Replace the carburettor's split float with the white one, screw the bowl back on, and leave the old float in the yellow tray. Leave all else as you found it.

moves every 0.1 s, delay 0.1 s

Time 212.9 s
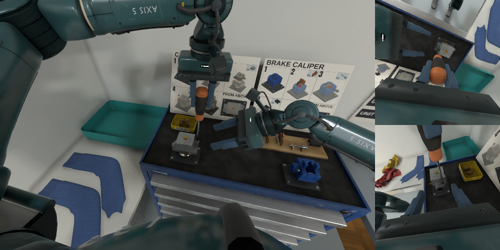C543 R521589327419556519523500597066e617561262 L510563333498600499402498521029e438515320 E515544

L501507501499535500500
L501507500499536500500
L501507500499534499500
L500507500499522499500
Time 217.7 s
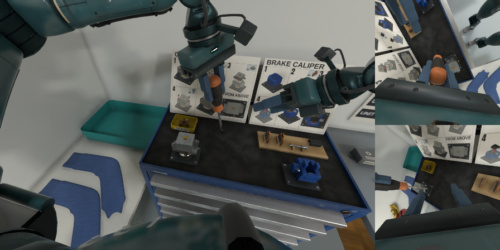C543 R558564333453574548588541522066e629538249 L521554331537593502432529433029e428514318 E515544

R535477505482530501503e498478503 L523506496486470475500
R528480503483530501500e495477507 L522509495483471475500
R520484501483529501495e492479512 L522510495482473475500
R509488499482529501500e489481517 L520511495481477476500
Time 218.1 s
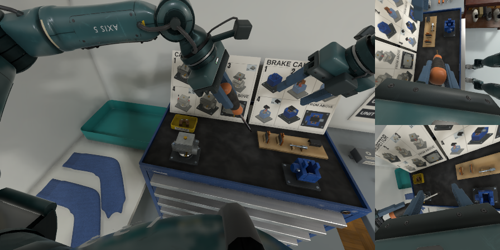C543 R570556334472586543586542472067e627529252 L531558329566575506479526406029e420522318 E515544

R499492498483530501491e485480521 L518511496481481478500
R488497497483530500500 L513510497483484483500
R481499496483530501496 L509507498486488488500
R476501494482530501500 L505503499491493494500
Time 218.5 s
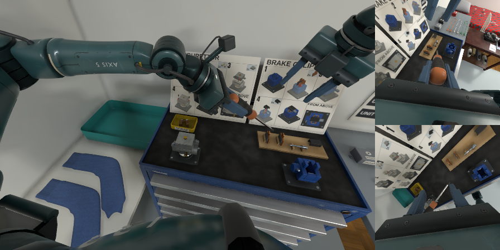C543 R566553333487595529563530428054e619521262 L537562328582557508507504400029e417530318 E515544

R474502493482530501496
R472502493483529501500
R473501494484528501500
R478501495487523501500
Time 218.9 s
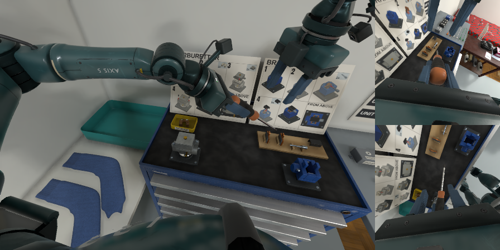C543 R555554330494600507525509404050e608516273 L538562328582556508509500400029e418530318 E515544

R484501496490517501500 L500500500500500499500
R492501497495509501500
R498500499498503500503
R500500500500500500500
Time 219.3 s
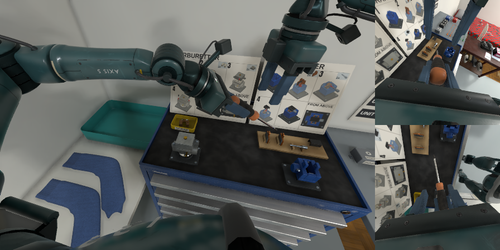C543 R551554329493600499509500400051e604515276 L538562328583556508509500400029e417531318 E515544

R500500500500499500497
hold
hold
hold
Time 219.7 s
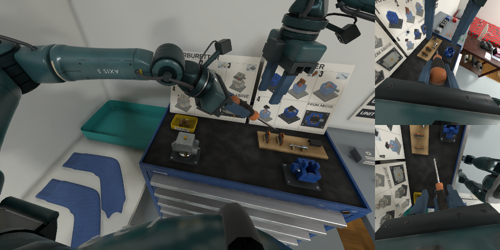C543 R551554329493600499510500400048e604515276 L538562328583556508509500400029e417531318 E515544

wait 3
R490507498501501501500
R480514496501502501500
R479520496500502500500
R484522498500502500500
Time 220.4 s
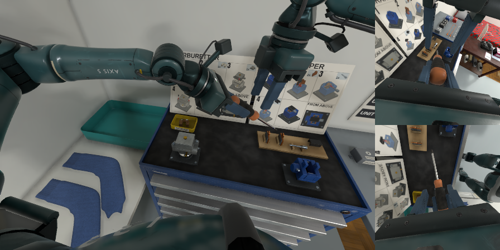C543 R544559328493600500508500400048e602517278 L538562328583556508509500400029e417531318 E515544

R491522499
R497519499
R500511499
hold
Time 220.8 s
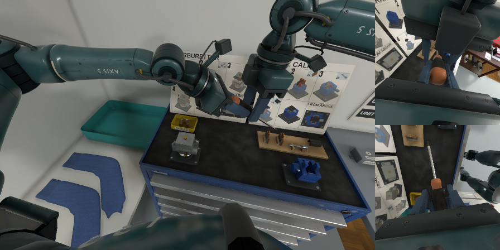C543 R542567328493600500507500400048e602521279 L538562328583556508509500400029e417531318 E515544

hold
R499500500500500500460
R500500500500500500460
R500500500500500500460
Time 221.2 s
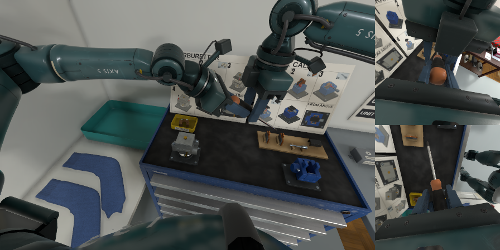C543 R542567328493600500507500400034e602521279 L538562328583556508509500400029e417531318 E515544

R500500500500500500466
hold
hold
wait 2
L500500500500500500523
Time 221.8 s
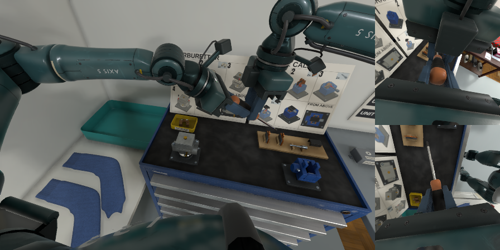C543 R542567328493600500507500400027e602521279 L538562328583556508509500400029e417531318 E515544

hold
hold
hold
R500499500
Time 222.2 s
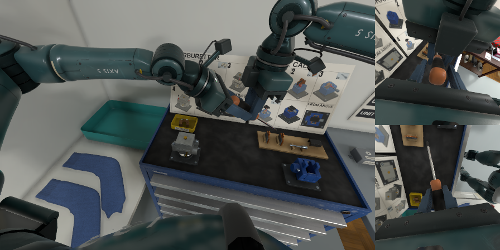C543 R542567328493600500507500400027e602521279 L538562328583556508509500400052e417531318 E515544

hold
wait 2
L488492499
L475483497
L463477494
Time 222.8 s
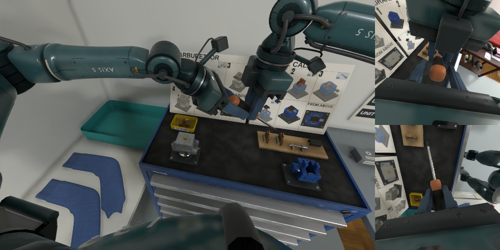C543 R542567328493600500507500400027e602521279 L532559328583556508510500400052e412530316 E515544

R500500500500499500500 L457477490
R501504501502493497500 L454481484
R502509502505487493500 L453486479
R503514502507480489500 L453489476
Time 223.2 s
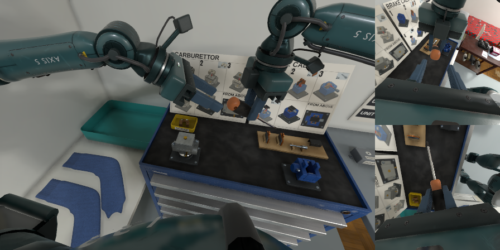C543 R542569328497600503517503401027e602521279 L513550322583556508510501400052e394530303 E515544

R504516502508476487500 L455491476
R504517503509474486500 L464493480
R504517504509473486500 L474495485
R504517504509473486500e497497501 L487498492
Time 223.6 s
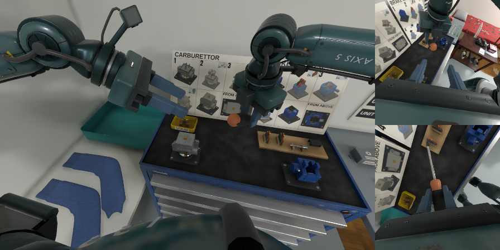C543 R544576330514597518553508416027e600521280 L497547313583556508510501400052e381533288 E515544

R503518504509474486500
R503525504509475487500 L500500500
R502533504508477488500
R501538503506484491500
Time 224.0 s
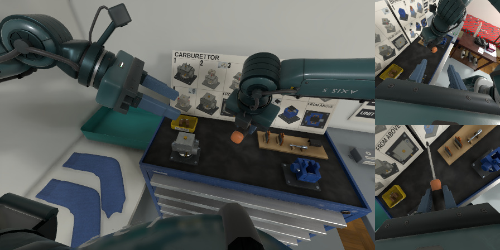C543 R545587331522590537582503443027e600523281 L496547313583556508509501400052e380533287 E515544

R500541502503491495500
R500542501
R500541500501499500500e496519505
R500534500
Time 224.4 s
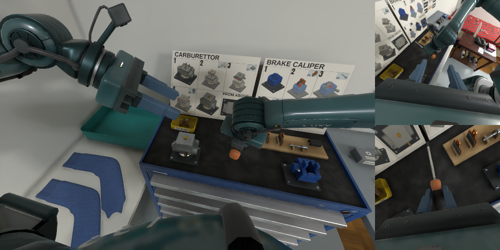C543 R545605332523588541586501450027e599531283 L496547313583556508509500400052e381533287 E515544

R500525500
R500514500
hold
hold
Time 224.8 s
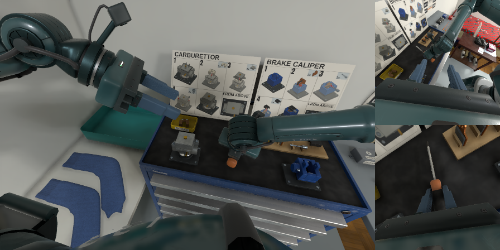C543 R546612332523588542586501450027e598535284 L496546313583556508509501400052e381533287 E515544

hold
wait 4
R500501500499500500500
R500504499
R500506499499500501500
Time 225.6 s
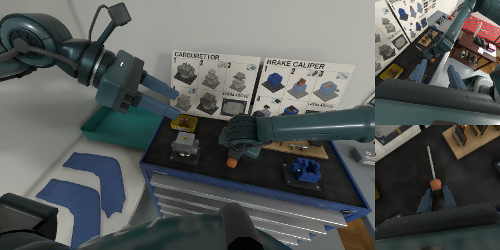C543 R546613332523588541586501450027e598536284 L496546313583556508509500400052e381533287 E515544

R501506500499500501500
R501505500498500501500
R501505499
hold
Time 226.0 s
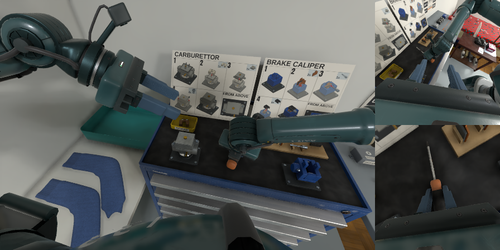C543 R546615331522590539586501450027e598537284 L496546313583556508509500400052e381533287 E515544

hold
R500500500
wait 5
R500500500500500500519
hold
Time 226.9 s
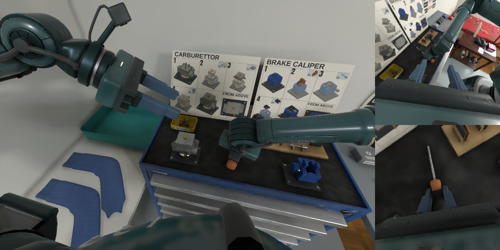C543 R546615331522590539586501450029e598537284 L496546313583556508509500400052e381533287 E515544

hold
hold
hold
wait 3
R500484500
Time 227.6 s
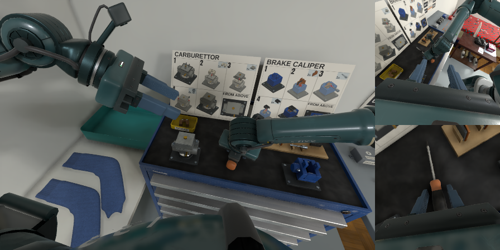C543 R546615331522590539586501450046e598537284 L496546313583556508509500400052e381533287 E515544

R500467500
R500452499
R500446498
R500442497e503467492
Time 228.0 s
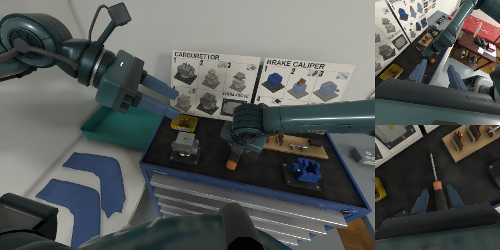C543 R546600331522590539586501450046e601528282 L496546313583556508509500400052e381533287 E515544

R499442495e501466491
R498442492
R498445490
R498455492
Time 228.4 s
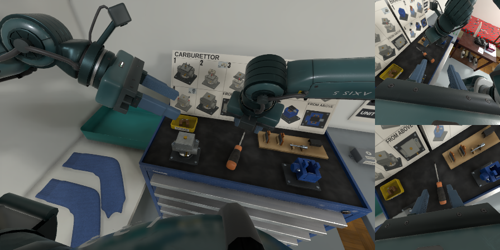C543 R545575329521590539586501450046e602514277 L496546313583556508509500400052e381533287 E515544

R499467494
R499483497
R500495499
hold
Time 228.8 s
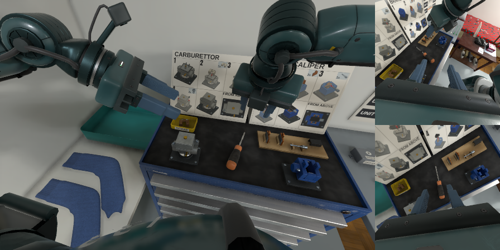C543 R545563326521590539586501450046e602510275 L496546313583556508509501400052e381533287 E515544

hold
hold
hold
hold
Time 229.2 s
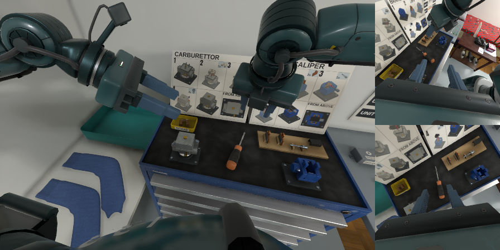C543 R545563326521590539586501450046e602510275 L496546313583556508509501400052e381533287 E515544

hold
hold
hold
hold
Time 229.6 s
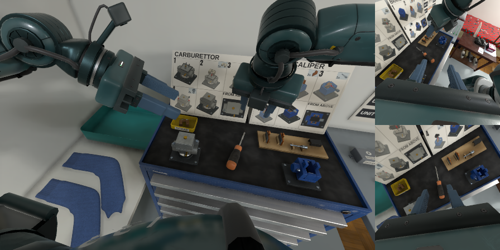C543 R545563326521590539586501450046e602510275 L496546313583556508509501400052e381533287 E515544

done
